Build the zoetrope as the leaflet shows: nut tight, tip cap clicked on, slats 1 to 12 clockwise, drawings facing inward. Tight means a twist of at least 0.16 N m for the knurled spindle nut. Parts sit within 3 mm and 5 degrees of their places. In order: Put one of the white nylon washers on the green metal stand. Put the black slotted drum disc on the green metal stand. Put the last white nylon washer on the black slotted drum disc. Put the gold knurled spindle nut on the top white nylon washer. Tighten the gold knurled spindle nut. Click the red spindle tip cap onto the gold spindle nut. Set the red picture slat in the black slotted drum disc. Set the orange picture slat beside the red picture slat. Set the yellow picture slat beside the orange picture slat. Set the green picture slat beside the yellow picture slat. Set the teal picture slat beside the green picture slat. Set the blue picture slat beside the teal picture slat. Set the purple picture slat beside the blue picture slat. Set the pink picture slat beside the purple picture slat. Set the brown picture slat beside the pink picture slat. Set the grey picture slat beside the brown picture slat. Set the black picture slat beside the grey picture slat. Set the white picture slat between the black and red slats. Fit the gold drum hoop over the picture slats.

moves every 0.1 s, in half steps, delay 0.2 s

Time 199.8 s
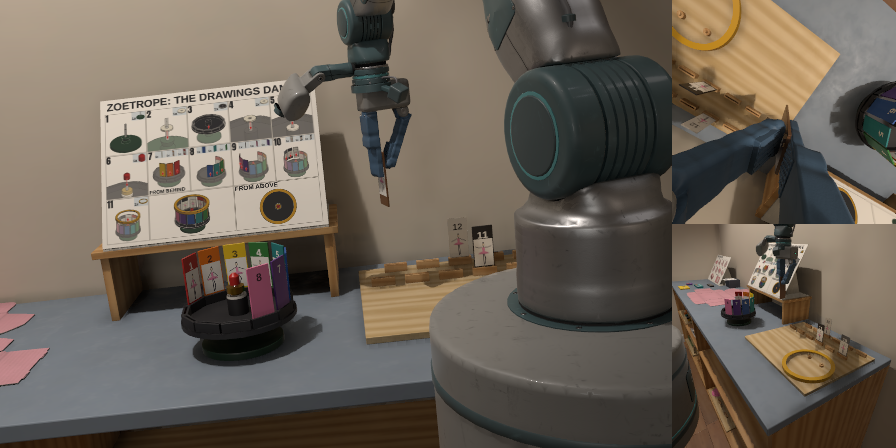C513 R507556565501600500401501485001e533445485

R384488412500576500500
R386492411501576501500
R386494411501574501500
R386498411500574503500
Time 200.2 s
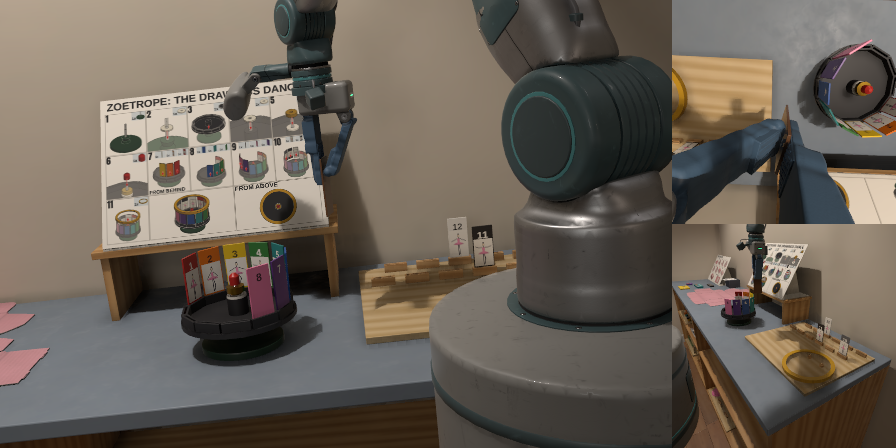C513 R483553547501600500408501538001e524442475

R386500414499574501500
R394518419499578501500
R410544429501582501500
R445578456501576501500
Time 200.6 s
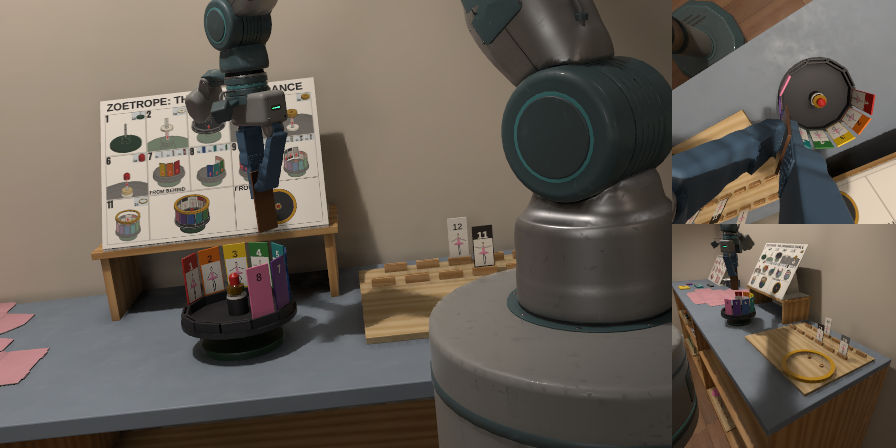C513 R459554529501600500440500580001e514443469

R480598480500564503500
R500598497499544501500
R504582499500524500500
R503556497
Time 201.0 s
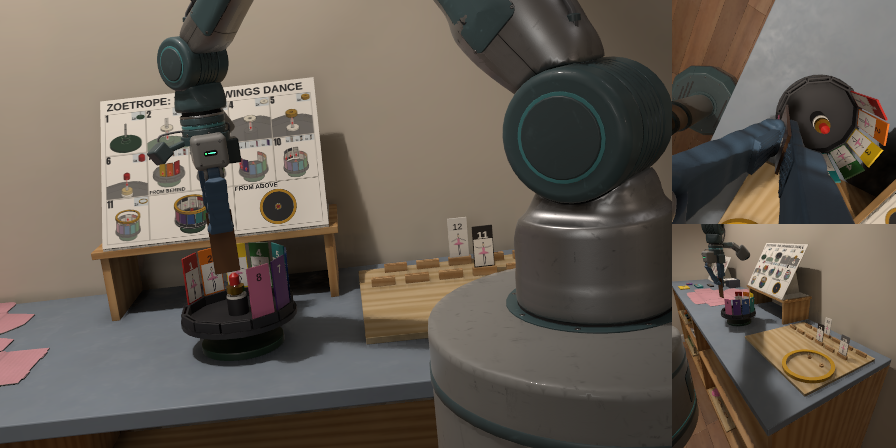C513 R449571522500600500486500599001e505450472

R503532497
R501512499501500501500
hold
hold
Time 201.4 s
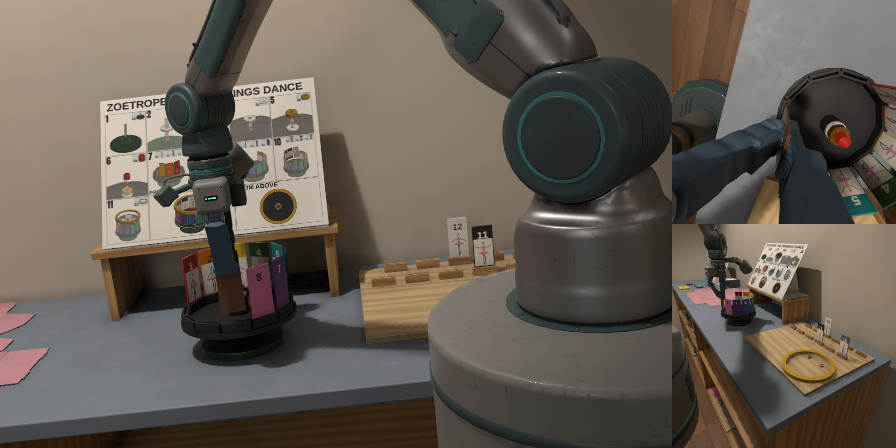C513 R449581521501600500492500600001e502454474

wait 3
R504498499
hold
R504496499
hold
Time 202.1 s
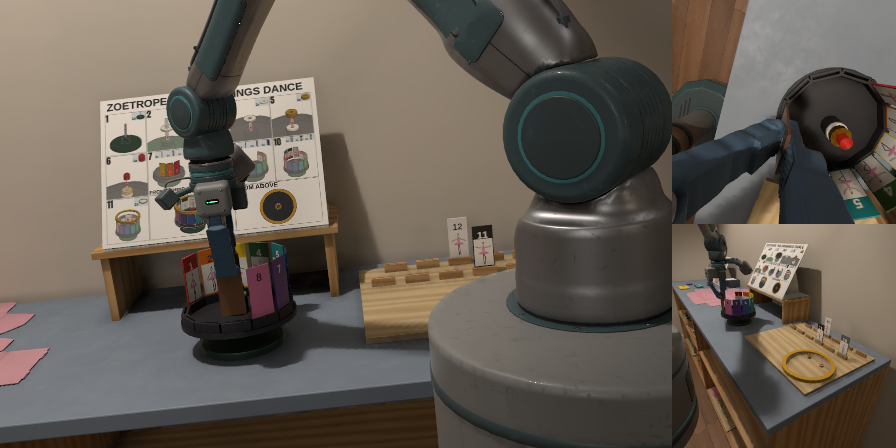C513 R449582522500600500493500600001e502454474

hold
R501500499
R500504497500502500500
R500508497
R500510497
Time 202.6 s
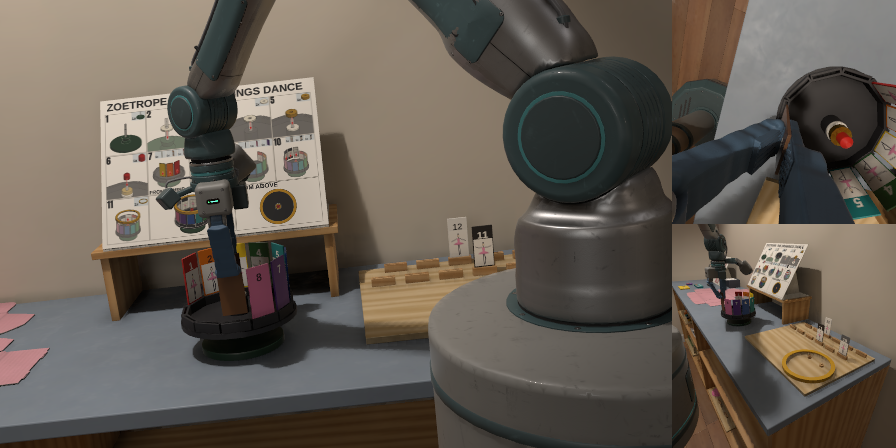C513 R449582522500600500493500600001e502454475

R503512497
R503514497
hold
R501502499
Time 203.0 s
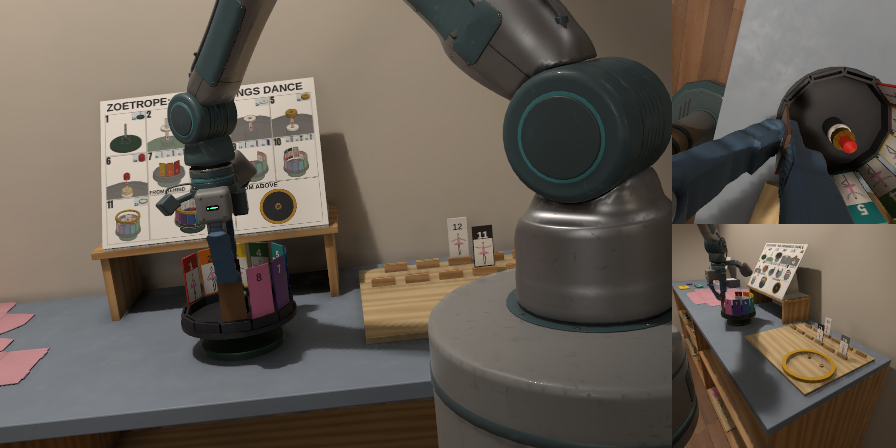C513 R449585521501600500493500600001e500456475

hold
hold
hold
R501502499
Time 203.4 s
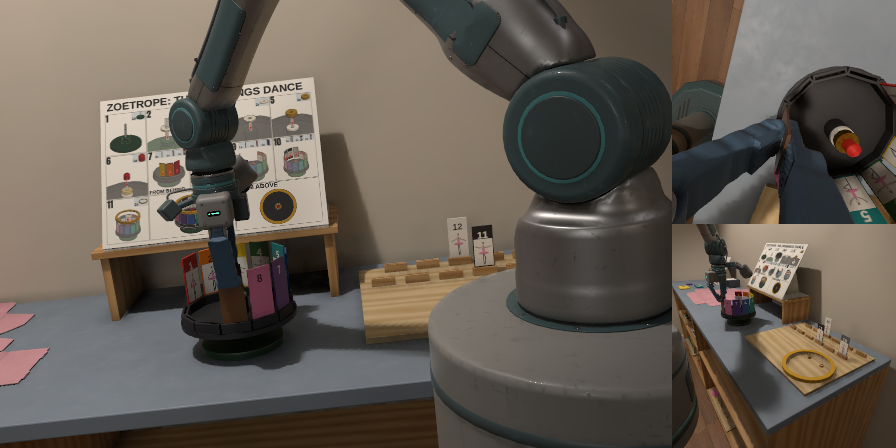C513 R449586521500600500493500600001e500456476

R501508499
R501510499
R501506499501500501514
R503502497501500501509
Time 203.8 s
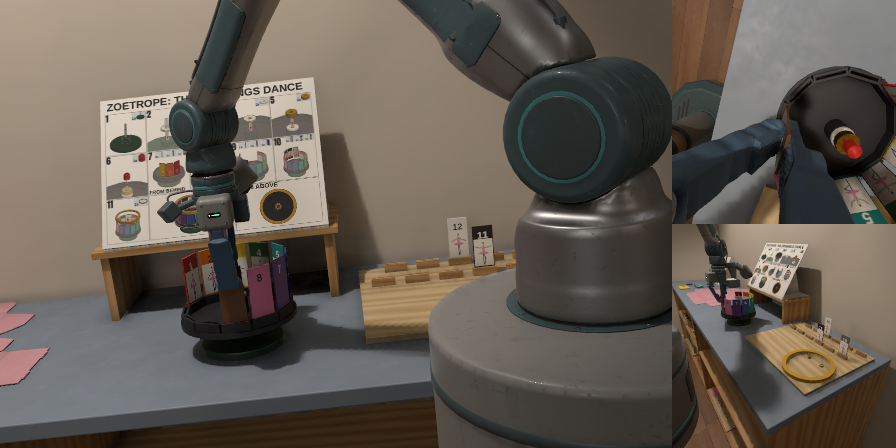C513 R449587522501600500493500600001e500457476

hold
hold
hold
hold
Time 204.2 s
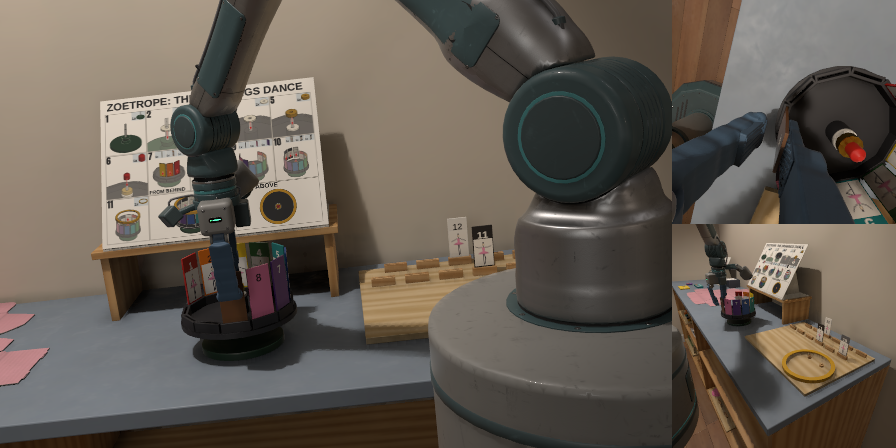C513 R449588521500600500493500600014e500457476

R501494499
R501482501
R500464503
R501434501500498500500
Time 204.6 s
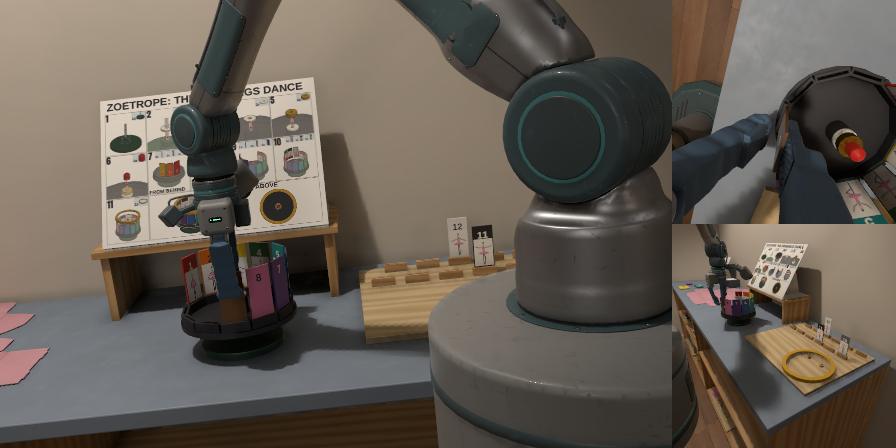C513 R449587522500600500493500600015e500456476

R506410503500492500500
R530402513500464500500
R558416524500434500500
R592454538500422500500
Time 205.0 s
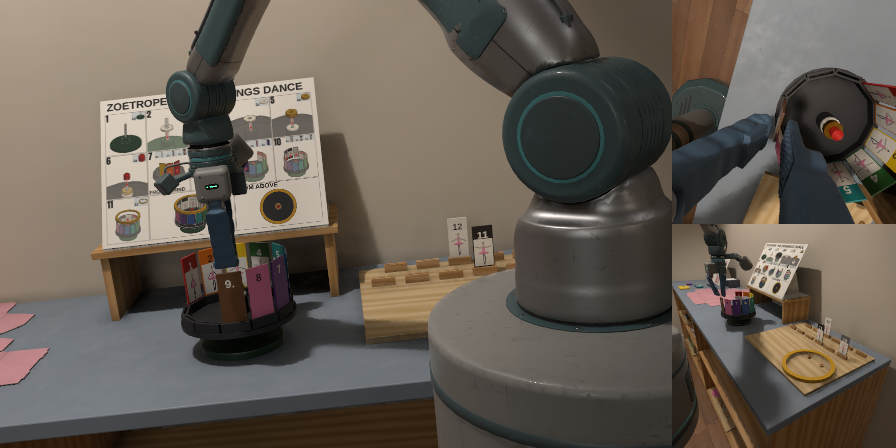C513 R451572523500600501483499599015e506449472

R615490550499424499500
R626510555499426499500
R626510555500428500500
R624510554500428500500
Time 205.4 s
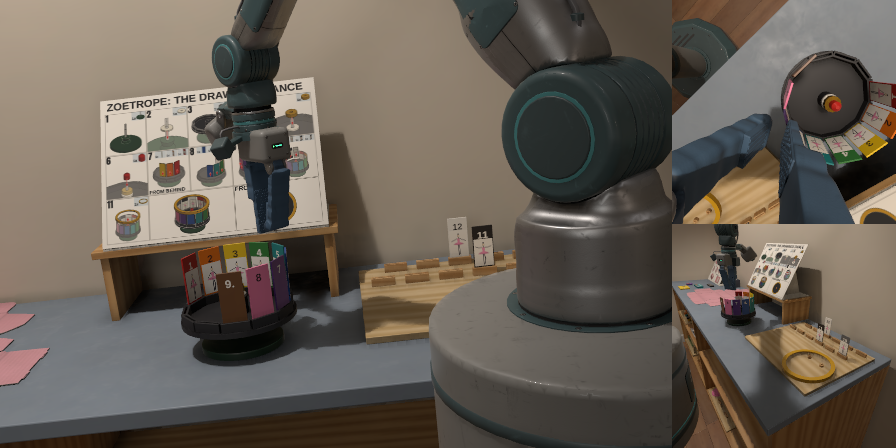C513 R472567533500600500434500575015e518444474

R624510554500428500500
R626510555500428500500
R626510555501428499500
R626512555501428499500
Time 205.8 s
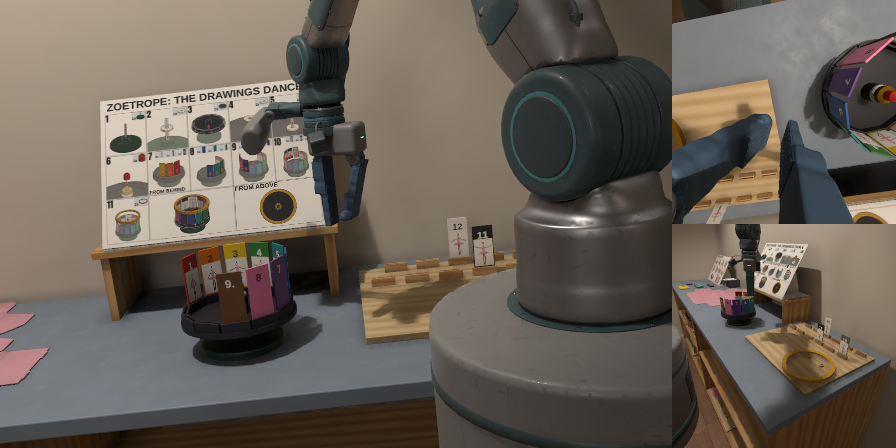C513 R498570545499600500405499533015e530443480

R626514555501428499500
R626514555501428499500
R626514555501428499500
R624516554500428497500
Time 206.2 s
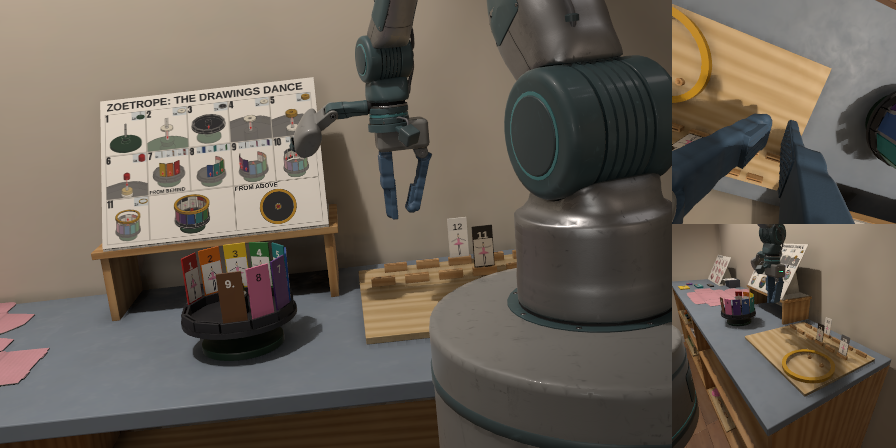C513 R523573557499600500402499482015e541445488

R623518555500428497500
R623520555501428499500
R623520555501428499500
R623520555501428499500
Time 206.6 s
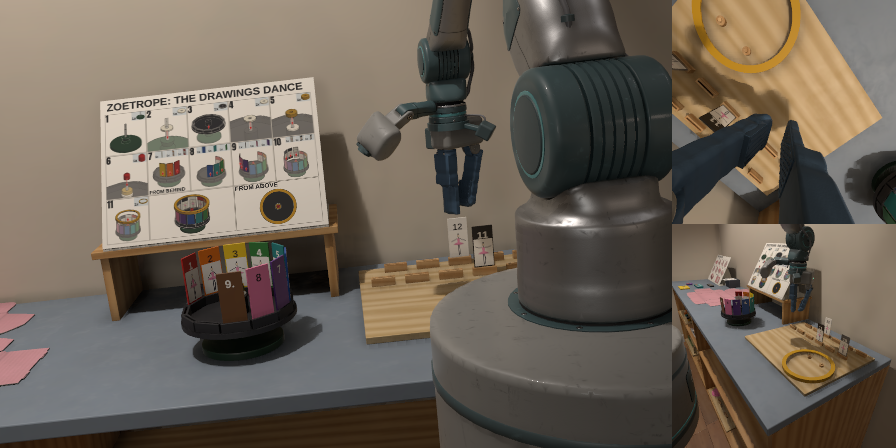C513 R548577569499600500424499435015e553451496

R623520555501428499500
R616520551501432499500
R606520547500438497500
R586516541500448497500
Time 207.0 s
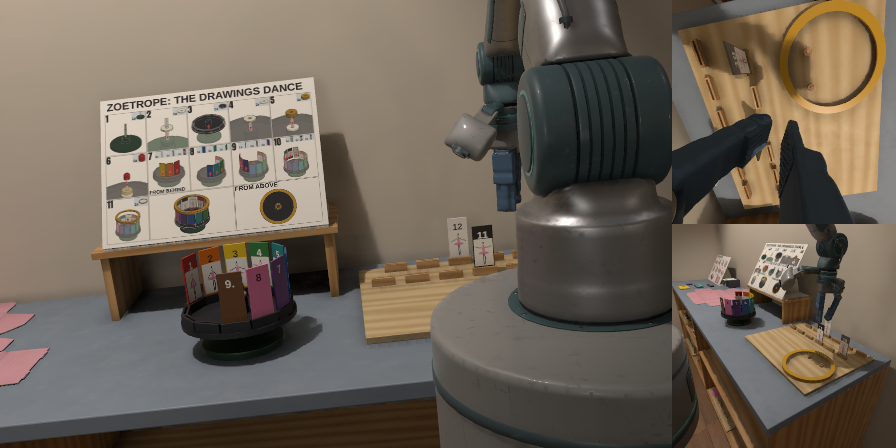C513 R574581580498600500465499406015e565461504

R568510531503460497500
R544504521503474497500
R525502511501484499500
R511500506501492499500
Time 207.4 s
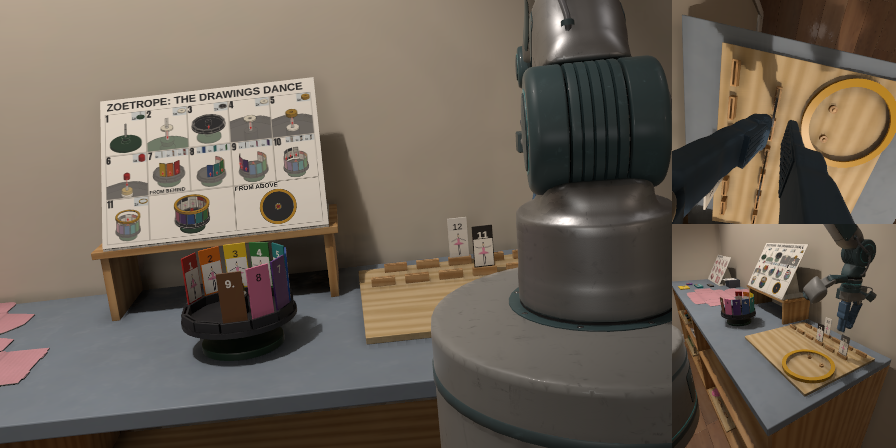C513 R589584587499600500495500400015e573468509

hold
hold
hold
hold
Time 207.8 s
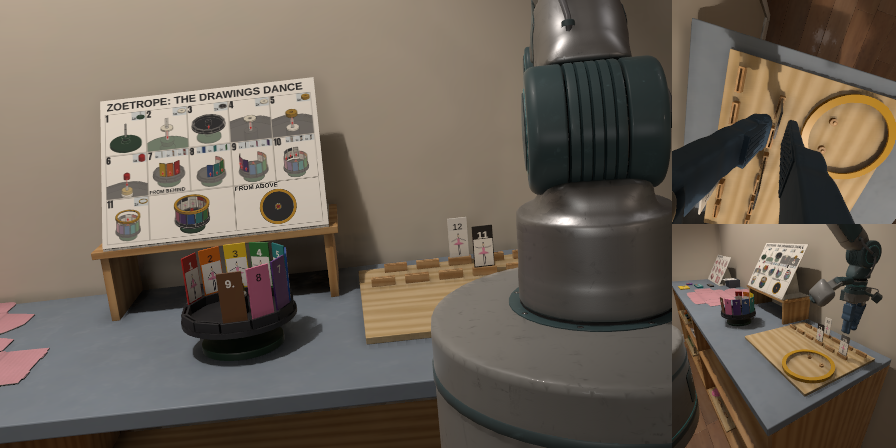C513 R590584588500600500498500400015e574469509

hold
R496498499
R494498497
hold
hold
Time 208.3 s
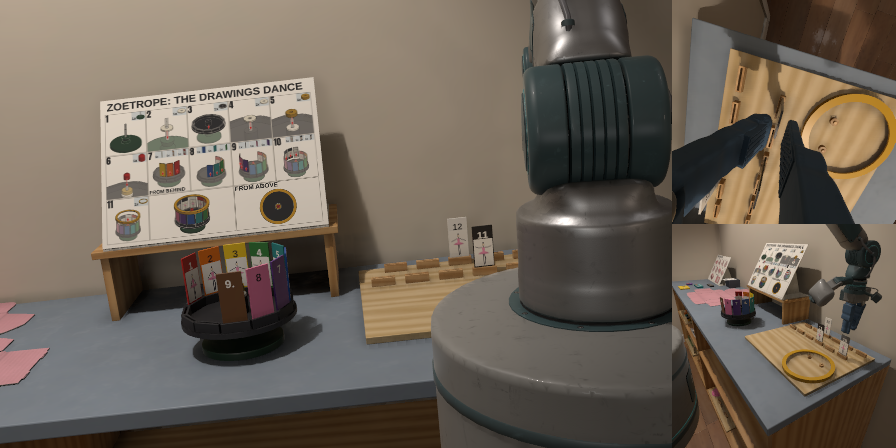C513 R590585588500600500498500400015e574469509

hold
R499508499
R500520500
R499542501
R500554503
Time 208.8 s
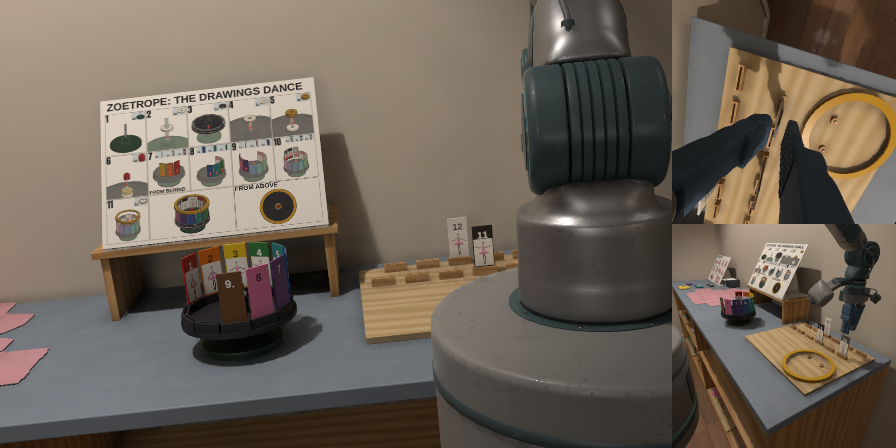C513 R590587588500600500498500400015e574470510

R499556501
R500546503
R499532501
R499518501
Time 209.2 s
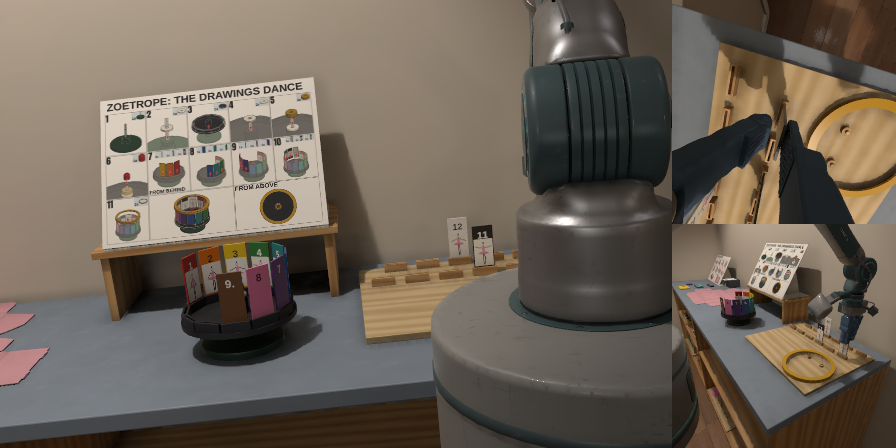C513 R590598589500600500498500400015e574477514

R499508499
R499502499
hold
R499496499500500500485
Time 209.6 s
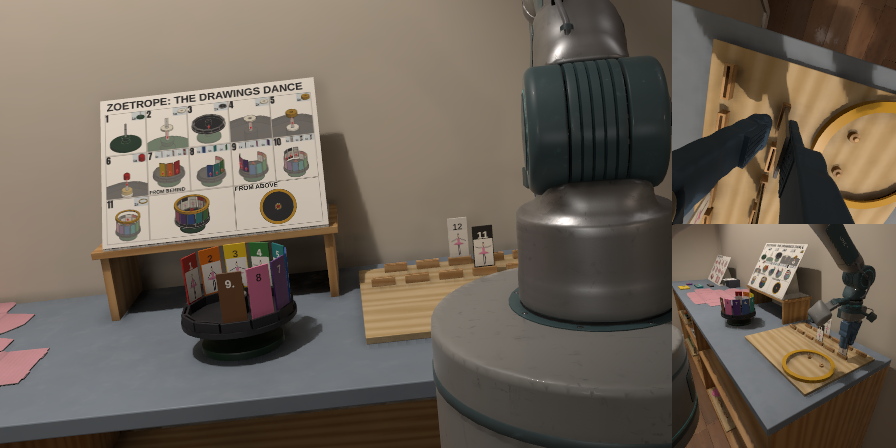C513 R590601590500600500498500400015e575479515

hold
hold
hold
hold
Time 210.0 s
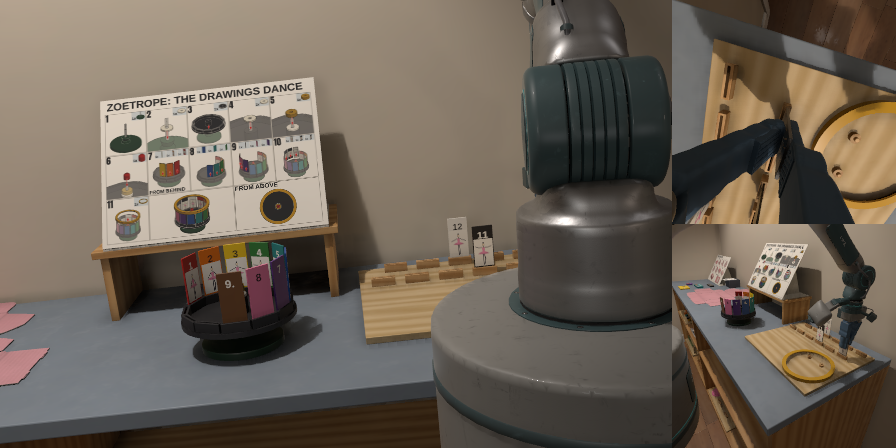C513 R590601590500600500498500400001e575479515

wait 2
R499492499
R499488499
R499482499
R499480499
R499478499
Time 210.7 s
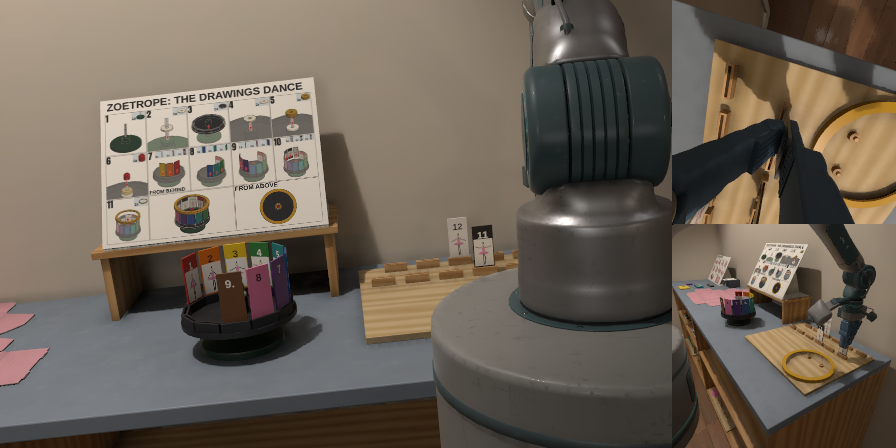C513 R590600590500600500498500400001e574478514

R499474499
R500460497
R500444497
R499424499
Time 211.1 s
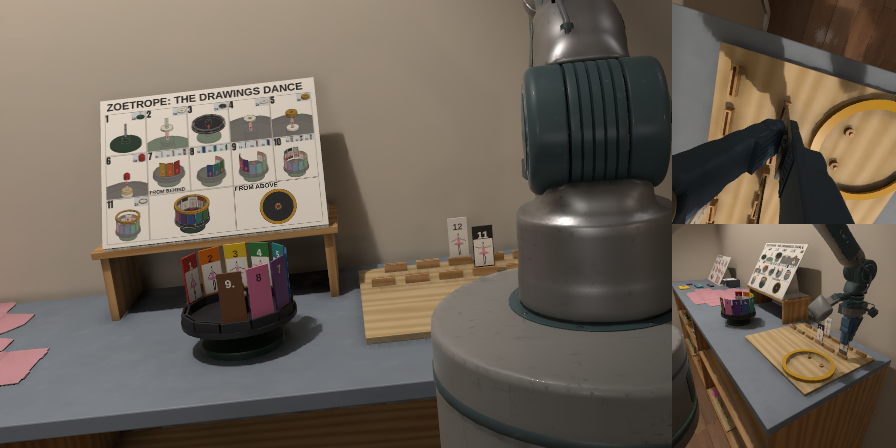C513 R590595590500600500498500400001e574475513

R499412499
R499418499
R499438499
R499466499
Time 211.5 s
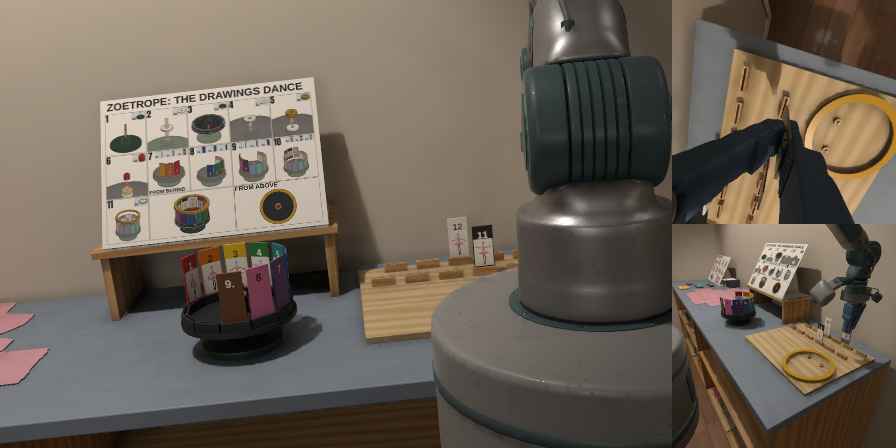C513 R590580590500600501498501400001e573467508

hold
hold
hold
R486494492500508500500
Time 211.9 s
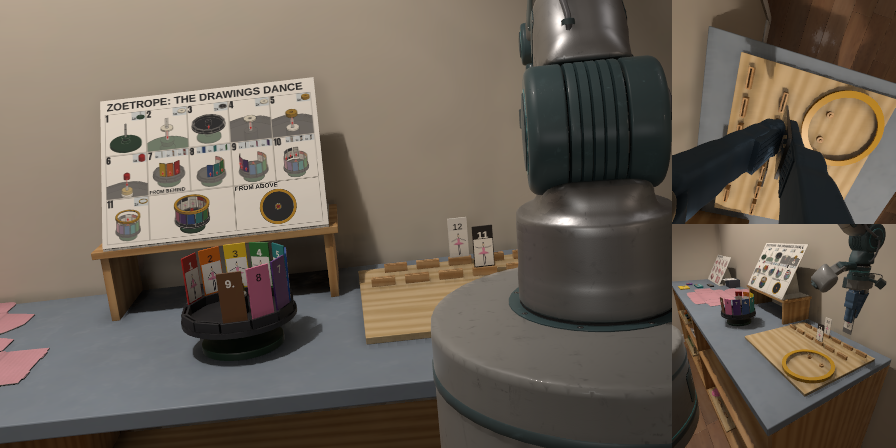C513 R590574590500600500498500400001e573466507

R467488484500520500500
R435480472500538497500
R408476459499554499500
R387470452500566500500
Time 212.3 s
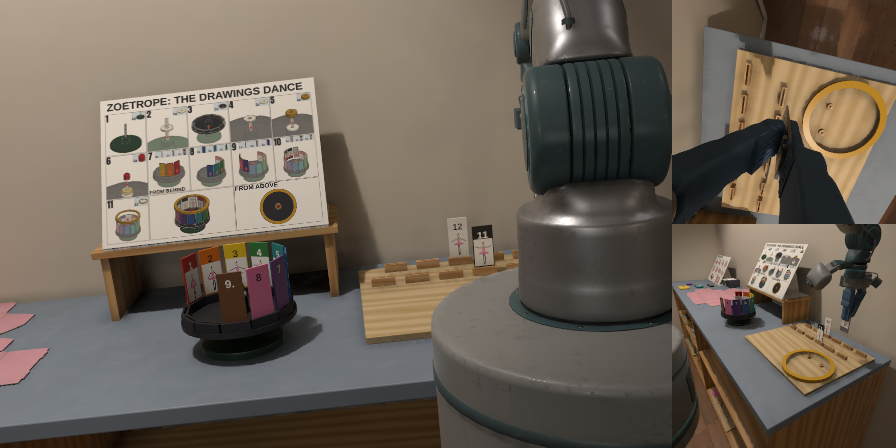C513 R584573587500600500484500401001e569462505

R380468448499572501500
R377468445499574501500
R376468443499574501500
R374468445500574503500
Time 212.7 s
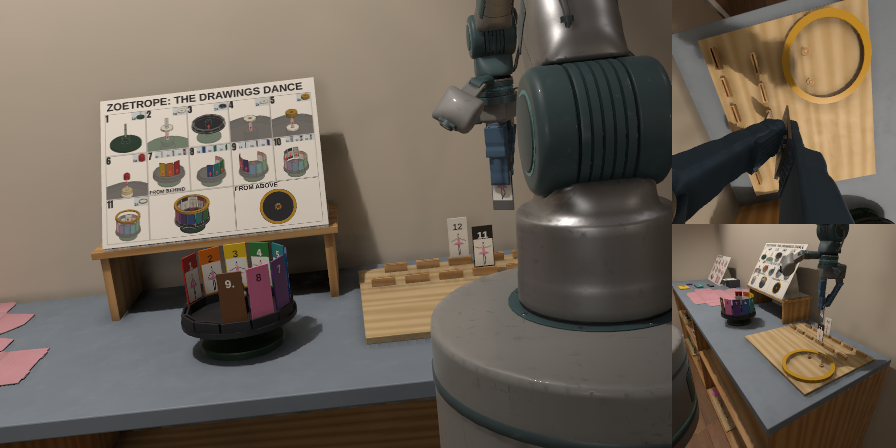C513 R560567577501600500438501421001e557452496

R374468445500576503500
R377470445499576501500
R376470443499576501500
R374472445500574500500
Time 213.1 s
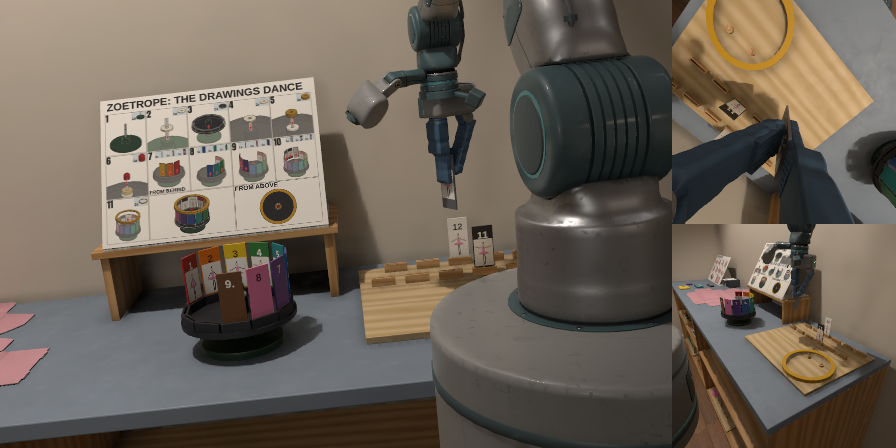C513 R534561566501600500406501465001e546444487

R374474445501574501500
R374480445501576501500
R377482445500576503500
R374486445500576503500
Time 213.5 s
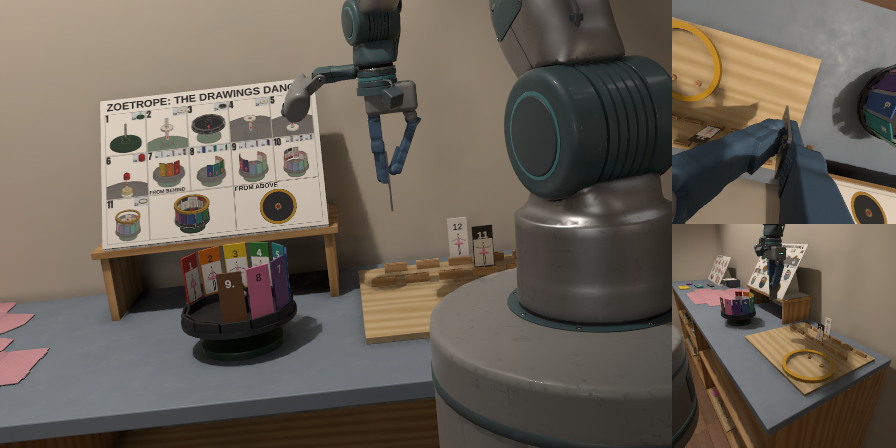C513 R508556554501600500402501518001e536441479

R374488445500576503500
R376494443500576500500
R376496443500576500500
R376498443501576501500
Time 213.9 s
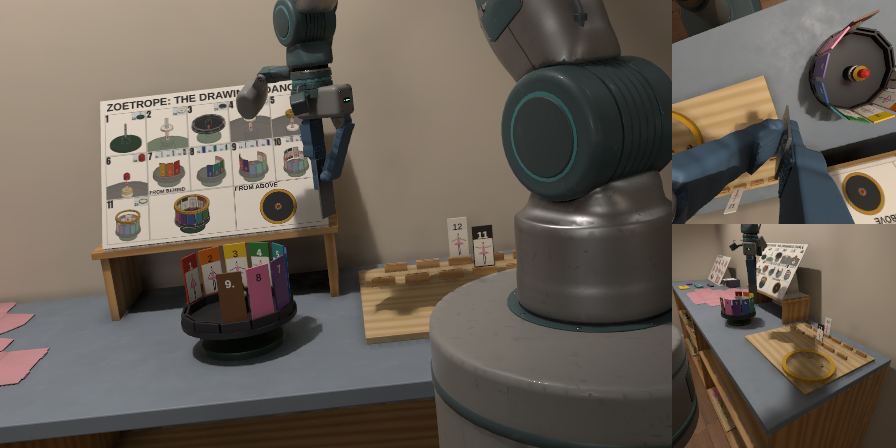C513 R482554543501600500425501567001e525441474

R376496443501576501500
R376498443500576503500
R378502446500576503500
R395528452500580500500
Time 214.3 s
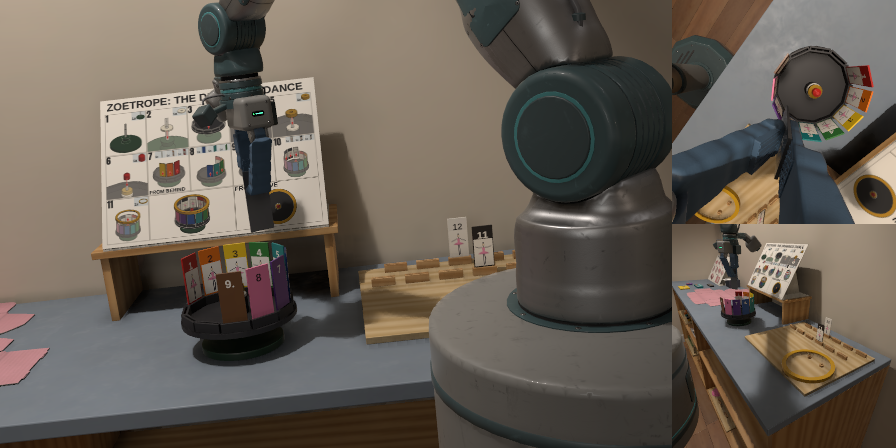C513 R456554531501600500471500596001e513444471

R417556462500582500500
R453584479501576501500
R486596492500562503500
R503590497500538503500
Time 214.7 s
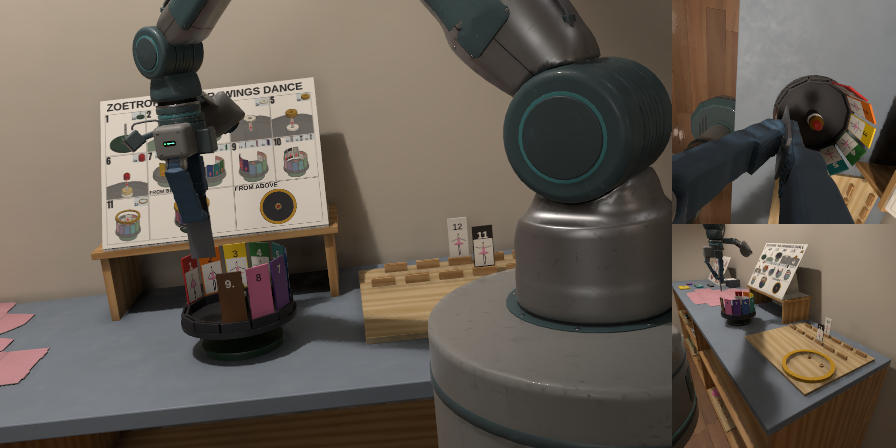C513 R438565524501600500527500596001e501452471

R504574499501518501500
R503548497
R503528497
R503510497
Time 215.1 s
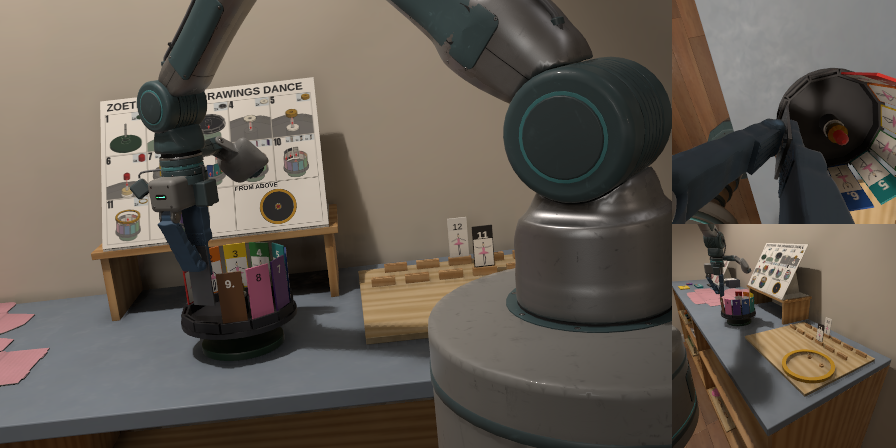C513 R438581524500600500544500590001e496459475

hold
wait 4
R504496499
hold
R504496499
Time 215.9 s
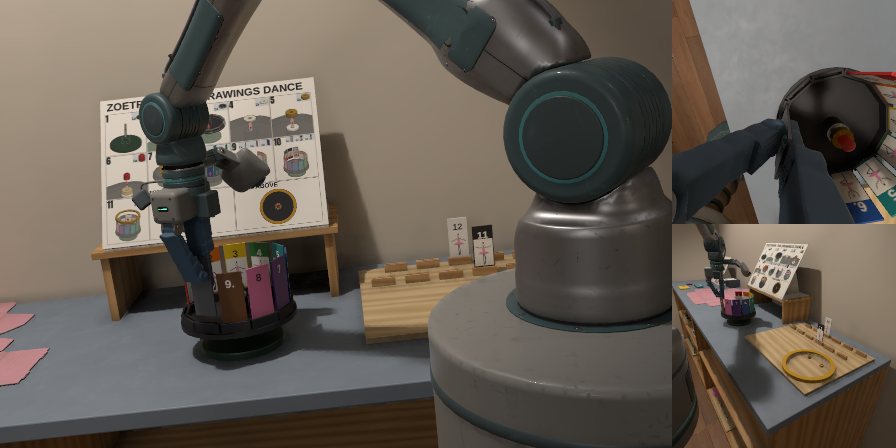C513 R438583523500600500544500590001e496459476

hold
hold
R500502497500502500500
R500508497
R500510497500502500500
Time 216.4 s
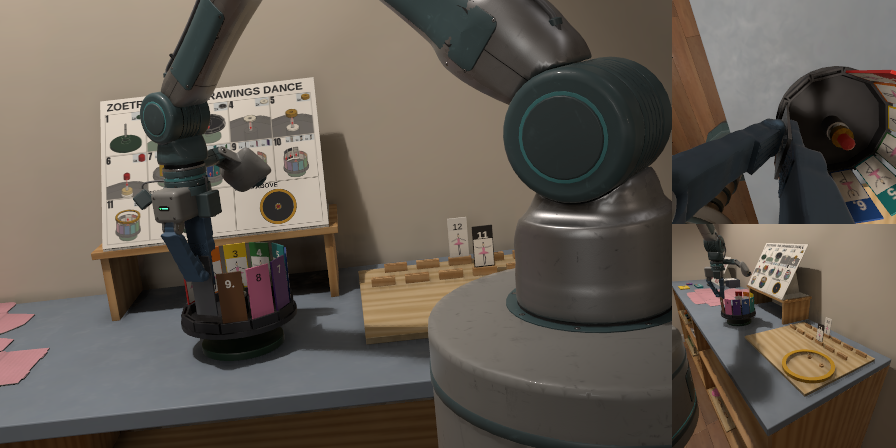C513 R439583523500600500544500590001e496460476

R501510499
R501510499
R503514497
hold
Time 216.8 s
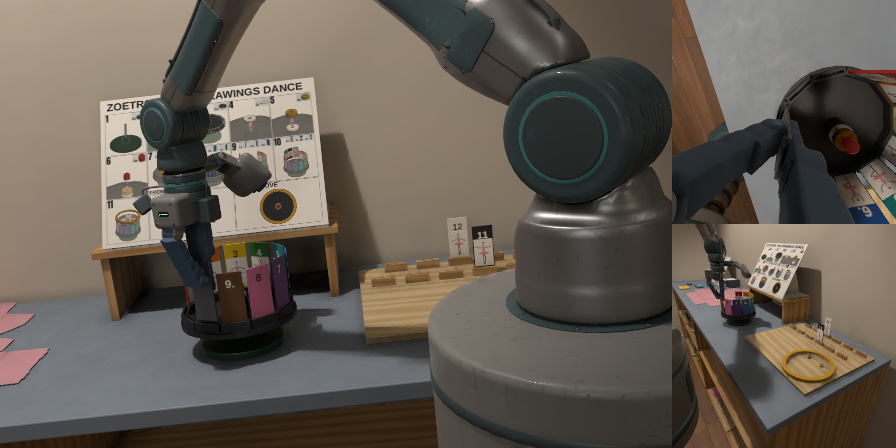C513 R438586523500600500545500589001e495461477

hold
R501498499
hold
hold
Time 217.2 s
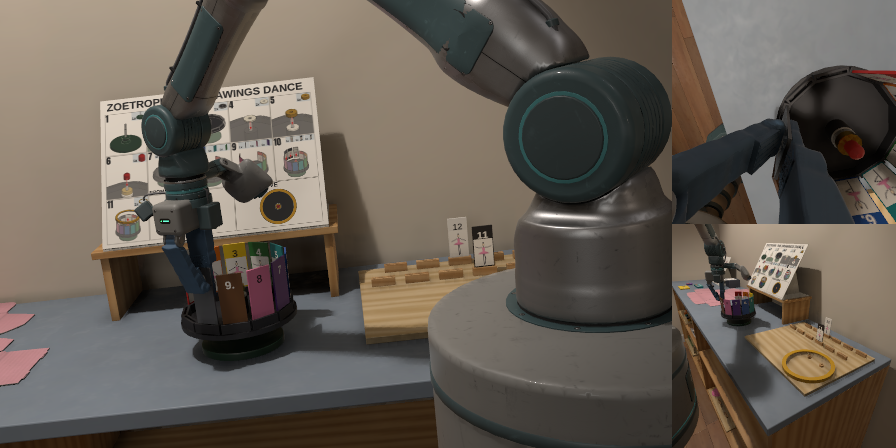C513 R438587523500600500545500589001e495462477

R503502497
R503508497
R501510499
R501508499500500500514
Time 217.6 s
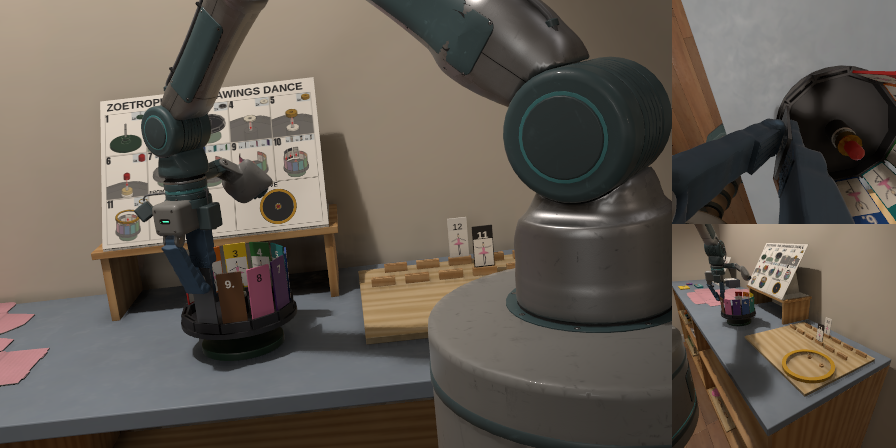C513 R438588523500600500545500589001e494462477

R501502499500500500509
hold
hold
hold
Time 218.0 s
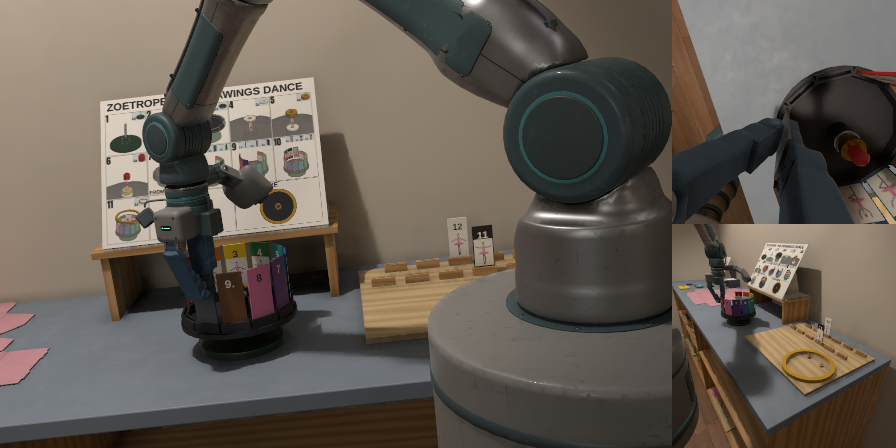C513 R438590523500600500545500589019e494463478

hold
R503494497
R503480500
R504460501
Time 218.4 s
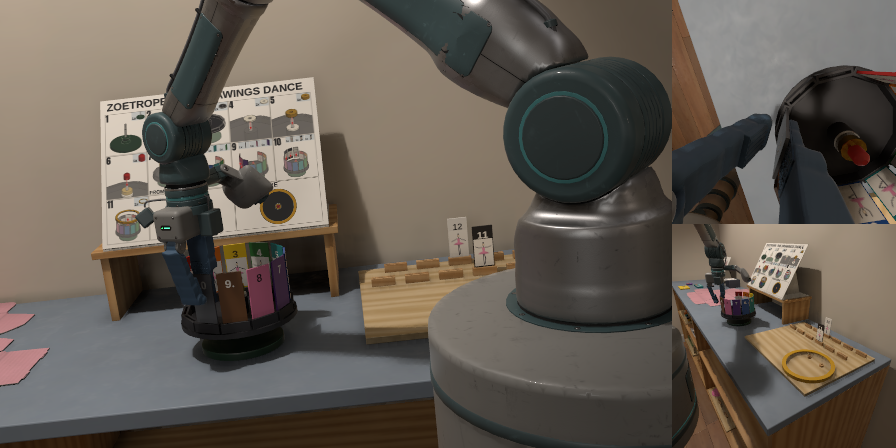C513 R438590523500600500545500589015e494463477

R503426503500494500500
R507402501500482500500
R528402514500448500500
R559424528500416500500
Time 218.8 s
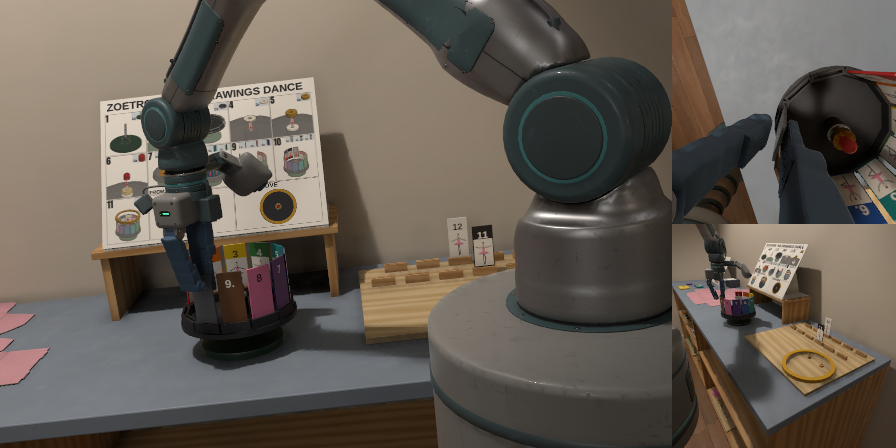C513 R439580524500600500542500591015e498457474

R593462548497398500500
R617492561497396500500
R629510567500398500500
R629510567501398501500
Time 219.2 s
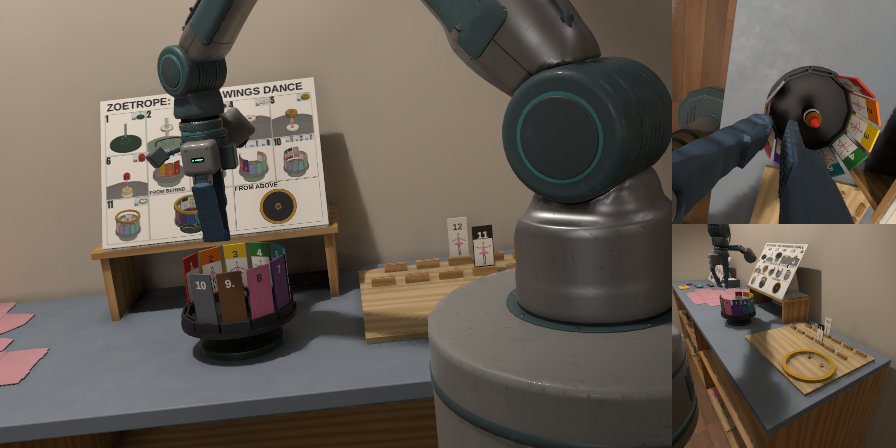C513 R452567531500600500484500599015e509450476

R627508565501398501500
R629508567500398500500
R630512565500398500500
R630514565500398500500
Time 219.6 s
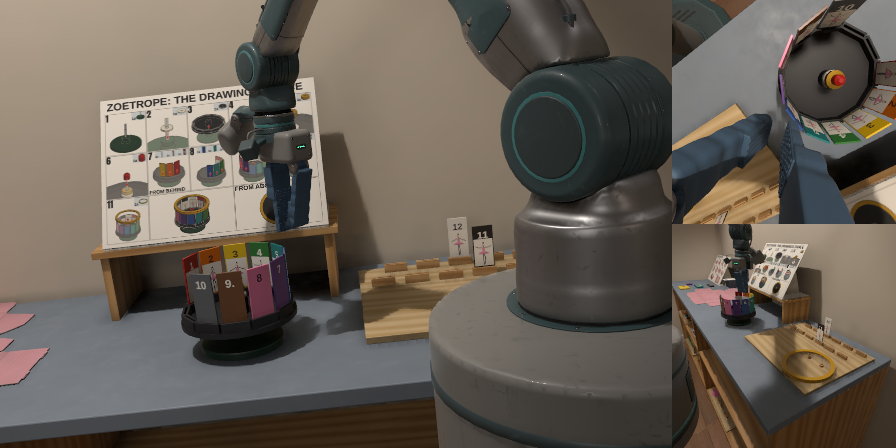C513 R479570546499600500422500563015e521448483

R630516565501398499500
R629516567501398499500
R627520565501398499500
R627522565500398500500
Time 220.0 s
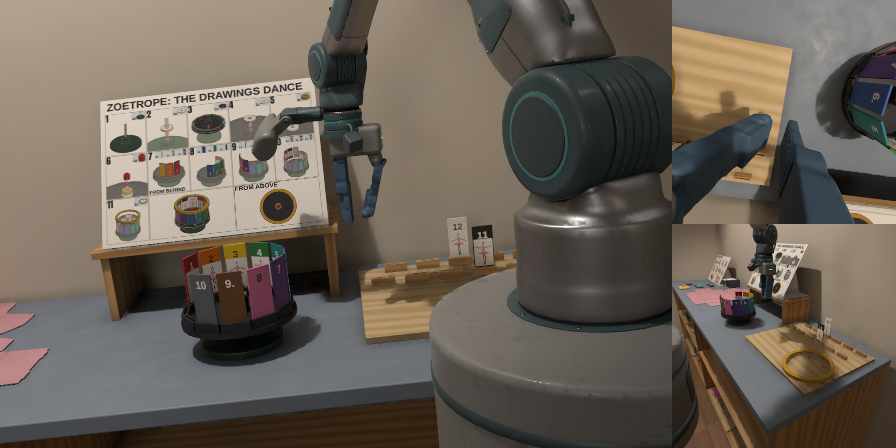C513 R505573560500600500400500494015e533450491

R626524567500398500500
R626526567501400499500
R622526562501404499500
R615522558501410499500
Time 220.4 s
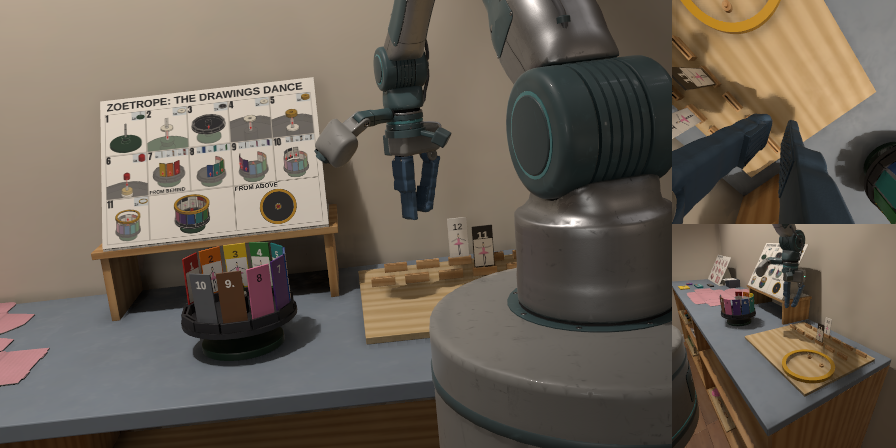C513 R531579574499600500429499429015e545457501

R596518548501422499500
R575514538501438499500
R548508525501458499500
R530504516500476497500
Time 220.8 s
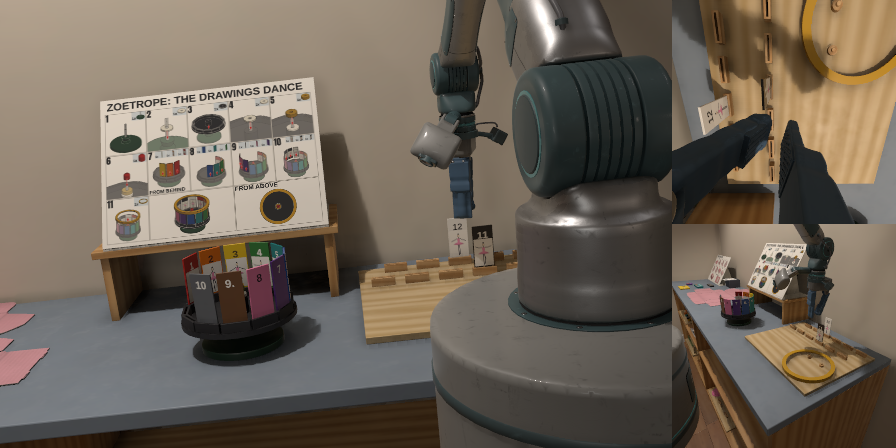C513 R553583586499600500482499402015e556465508

R513502504500490497500
hold
R500498497501500499500
R499496499
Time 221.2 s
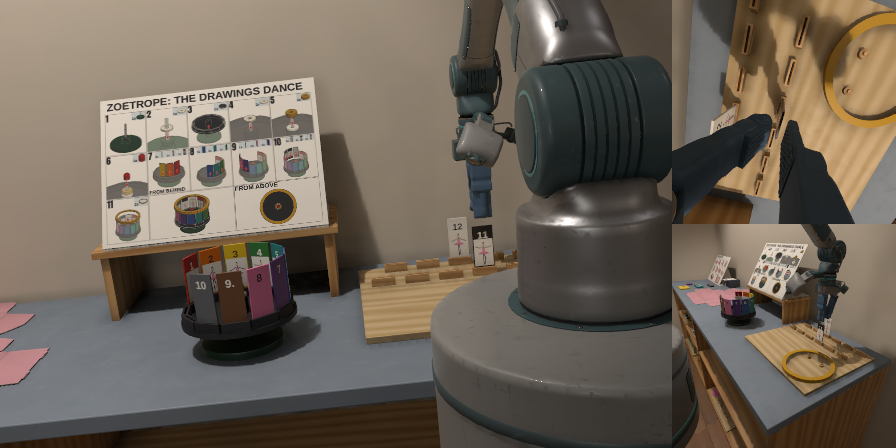C513 R558585589500600499498499400015e557468510

R499500499
R497514497
R497534497
R499556499
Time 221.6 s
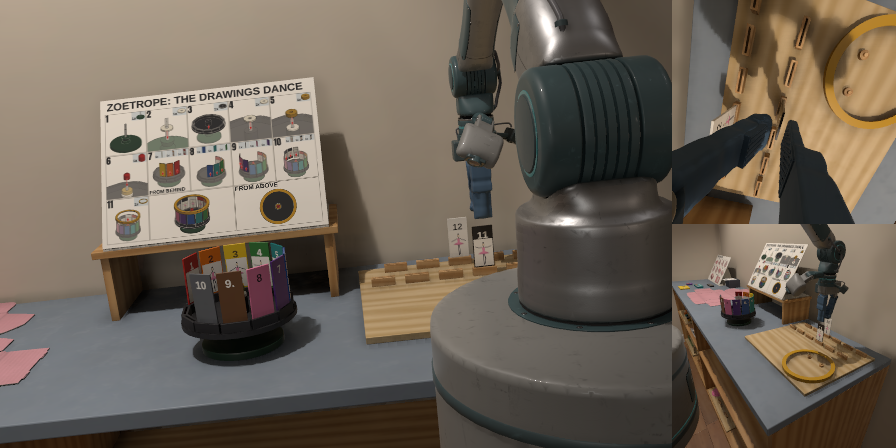C513 R558585589500600500498500400015e557468510

R500568503
R500556503
R500536503
R500514500
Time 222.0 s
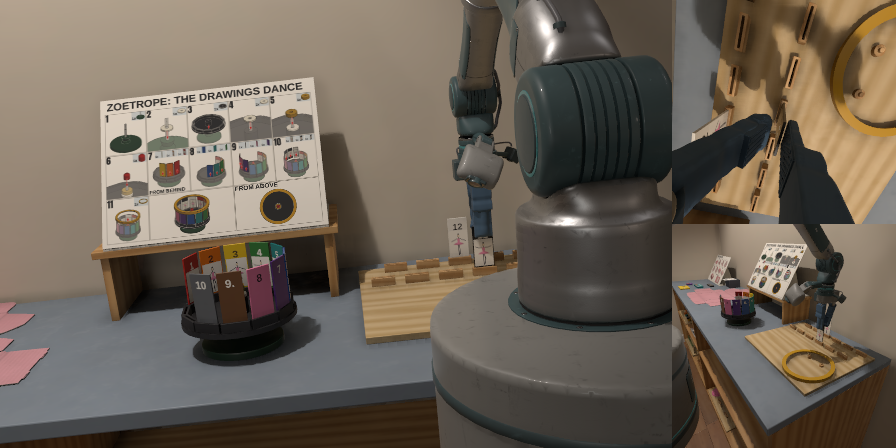C513 R558597590500600499498499400015e557475515

hold
hold
R500498497501500501485
hold
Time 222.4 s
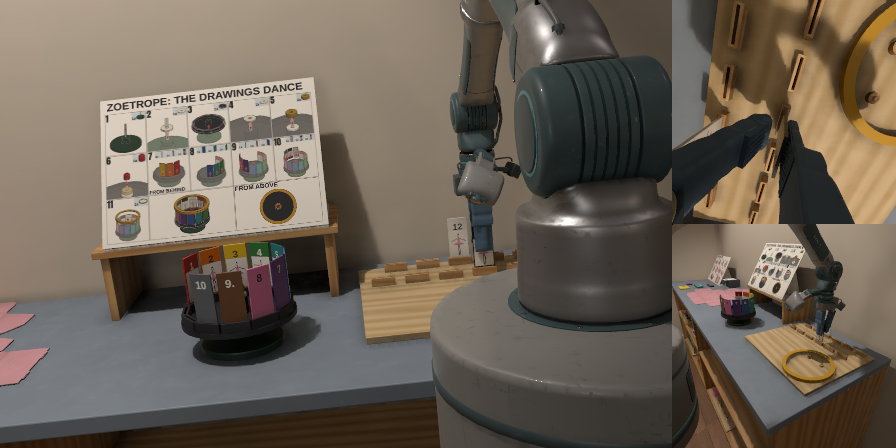C513 R558601590500600500498500400015e557477516

hold
hold
R500496497
hold
